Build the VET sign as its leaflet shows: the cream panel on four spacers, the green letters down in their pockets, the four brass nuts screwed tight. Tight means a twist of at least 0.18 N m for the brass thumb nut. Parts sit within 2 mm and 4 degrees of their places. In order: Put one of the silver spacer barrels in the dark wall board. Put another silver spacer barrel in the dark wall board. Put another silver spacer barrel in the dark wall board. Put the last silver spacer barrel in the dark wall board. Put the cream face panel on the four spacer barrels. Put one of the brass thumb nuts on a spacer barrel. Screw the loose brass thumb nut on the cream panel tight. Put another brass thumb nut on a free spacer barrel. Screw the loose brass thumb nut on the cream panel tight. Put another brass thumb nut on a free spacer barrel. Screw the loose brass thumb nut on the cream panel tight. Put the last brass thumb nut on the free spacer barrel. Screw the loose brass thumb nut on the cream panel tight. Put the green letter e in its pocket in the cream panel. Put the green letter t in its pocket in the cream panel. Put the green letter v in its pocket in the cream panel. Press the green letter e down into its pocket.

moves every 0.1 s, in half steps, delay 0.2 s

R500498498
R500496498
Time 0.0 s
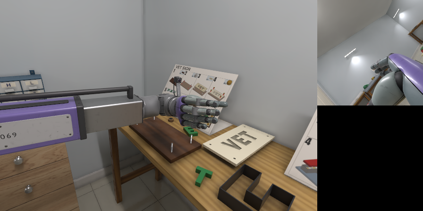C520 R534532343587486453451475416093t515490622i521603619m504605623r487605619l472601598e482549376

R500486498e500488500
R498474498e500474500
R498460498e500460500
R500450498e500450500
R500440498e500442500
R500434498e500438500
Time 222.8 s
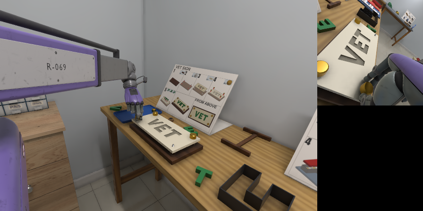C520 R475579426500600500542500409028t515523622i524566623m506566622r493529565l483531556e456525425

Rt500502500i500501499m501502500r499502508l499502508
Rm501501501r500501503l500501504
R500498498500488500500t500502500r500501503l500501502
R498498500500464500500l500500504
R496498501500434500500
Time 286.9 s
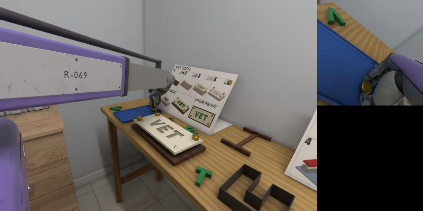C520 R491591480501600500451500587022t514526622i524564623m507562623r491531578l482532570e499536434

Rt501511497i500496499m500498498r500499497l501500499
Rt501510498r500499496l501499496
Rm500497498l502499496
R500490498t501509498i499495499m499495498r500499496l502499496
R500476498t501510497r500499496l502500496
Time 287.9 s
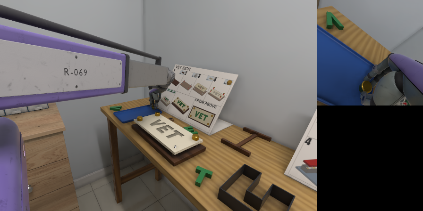C520 R491585479501600500451500587018t515529622i524564623m506561622r492529571l484530561e499530433

R500496498t501512496i499493498m500495498r500499496l500500498
Rt501513496i498492498m500494498r500500496
R500494498t501514496i498491498l500501499
R500486498r500500497
R500476498m500494498r500500497
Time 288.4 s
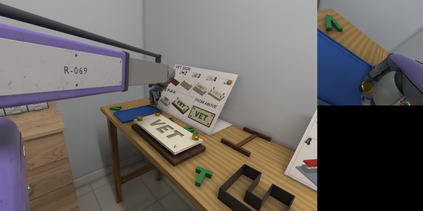C520 R491584480501600500451500587018t514529621i524563623m506561622r492528566l483530557e499529434

R499472496
R501474496
R502482498
hold
hold
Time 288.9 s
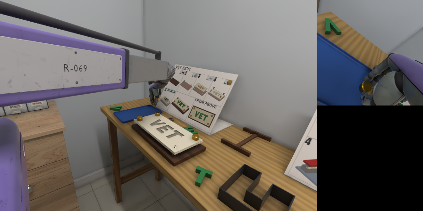C520 R491580479501600500451500587018t514529622i523563623m506561622r492528565l483531556e499525433

hold
B497502500
B487508500
B474516500
B463524500
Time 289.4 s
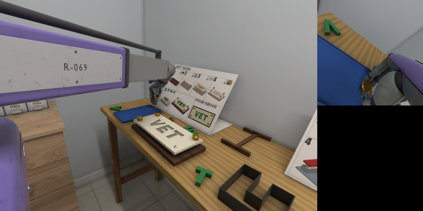C520 R491579480500600500451500587018t514529622i523563623m506561622r492528565l483531556e496525433

B456528499
R500498498 B453529499
B456527500
B465523500
B476516500
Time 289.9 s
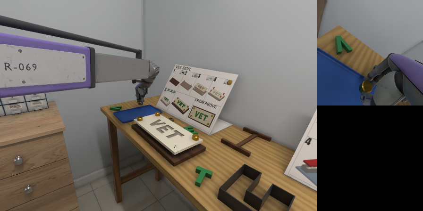C520 R463579476501600500451500587018t514529622i523563623m506561622r492528565l483531556e471525430

B489507500
hold
hold
hold
hold
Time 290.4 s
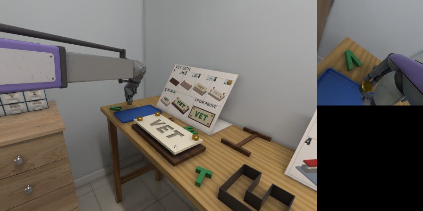C520 R456579475501600500451500587018t514529622i523563623m506561622r492528565l483531556e464525429

hold
hold
R512494479500494500500
R527490460500488500500
R546486434500478500500
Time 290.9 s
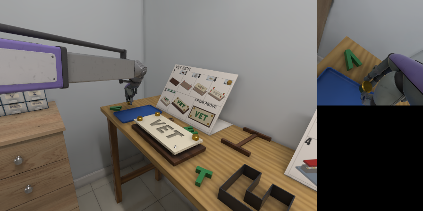C520 R457579474501600500450500587017t514529622i523563623m506561622r492528565l483531556e464525428

R557484417500472500500
R567484405500468500500
R566484401500468500500
R566486399498466500500
R565486397498466500500
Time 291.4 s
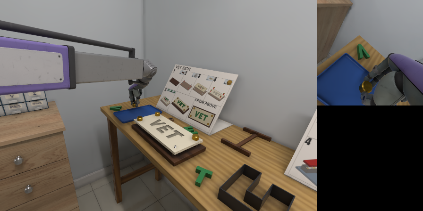C520 R469576458501600501434500575017t514529622i523563623m506561622r492528565l483531556e480522415

R565488397498466500500
R563490398498466500500
R560492400498466500500
R556494403498468500500
R553494408498470500500
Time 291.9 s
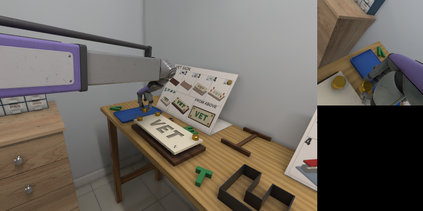C520 R484574433501600501416500554017t514529622i523563623m506560622r492528565l483531556e496520399

R551496410498472500500
R548496411498472500500
R546498411498472500500
R546498411498470498500
R546500411498470498500
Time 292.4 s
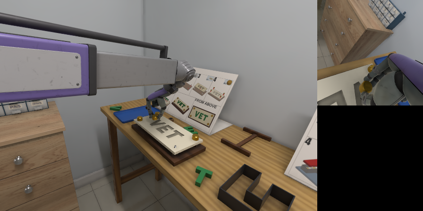C520 R498573410500600501405500530017t514529622i523563623m506560622r492528565l483531556e508520386

R544500412498470500500
R545502409498472500500
R543502410500472500500
R540504413500472498500
R534504426498476498500
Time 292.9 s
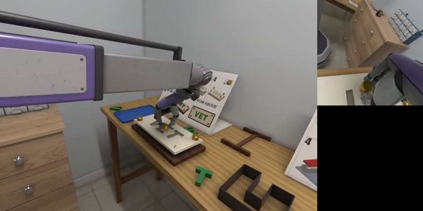C520 R507574391500600501400500509017t514529622i523563623m506560622r492528565l483531556e518520373

R525502442498480498500
R515500464
R505500485498496500500
hold
hold
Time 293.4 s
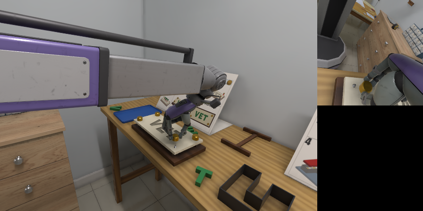C520 R514575377500600501400500493017t514529622i523563623m506560622r492528565l483531556e522521366

hold
hold
hold
R498498498
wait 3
R497502486
R498508478
R497512476
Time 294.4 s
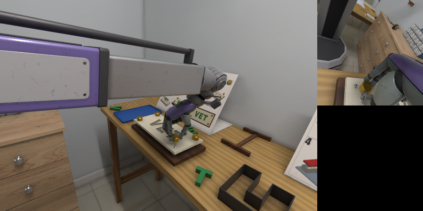C520 R514575377500600500400500493017t514529622i523563623m506560622r492528565l483531556e522521366

R498512482
R500512488
R501510494
R500506498
hold
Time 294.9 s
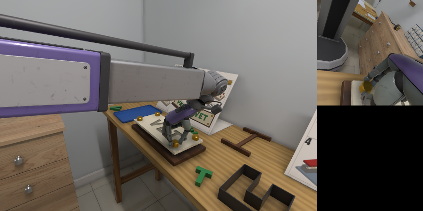C520 R513578373500600500400500493017t514529622i523563623m506560622r492528565l483531556e521524363

hold
hold
R500498498500524500500t503516495i499490497r500501498
R502498500500552500500
R502498500500584500500
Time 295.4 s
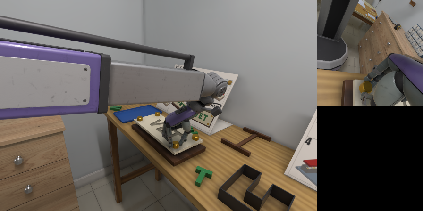C520 R513579373500600500400500494017t514529622i523562623m506560622r492528565l483531556e521525362

R502500500500606498500
R502500498502618498500
R502498498502618500500
R502498498502620500500
R502500498502620500500
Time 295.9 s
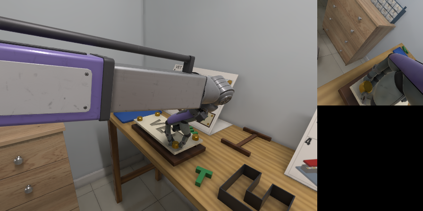C520 R514579374500600499425501566016t513529622i524562622m506560622r492529564l483531556e515525343

R501500496502620498500
R499500496502620498500
R499500496502620498500t504516495
R499500496502618498500
R499498496499612496500
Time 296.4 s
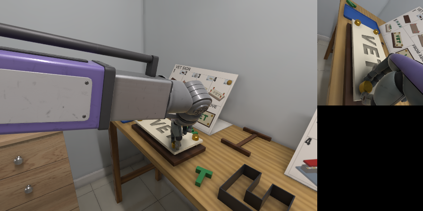C520 R514579373499600500516501599016t513530622i524562622m506560622r492529564l483531556e491524331

R498500498499608496500t505516495i497489497m500494498
R498500498500606498500
R498500498500608498500
R498500498498612498500
R498500498498616498500
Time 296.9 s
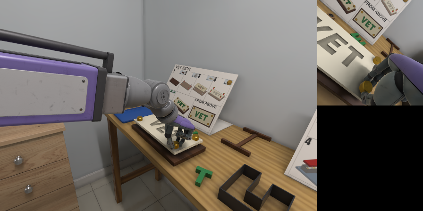C520 R514579372499600501593501537016t514530622i523563623m506560623r492529564l483531556e473523341

R498500500498618498500
R498500500498620498500
R498500500498620498500
R498500500498620500500
R500500500498620502500
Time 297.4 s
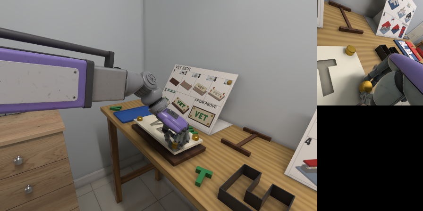C520 R514579372500600502582501443016t514530622i523562623m506560623r492529564l483531556e474524364

R500500500498620502500
R500498502498610502500
R500498502498590502500
R500500500498560502500t502508498i499494499m500497499r500500499
R502500500498530502500t500499500i500499500m500499500r500500501l499500500
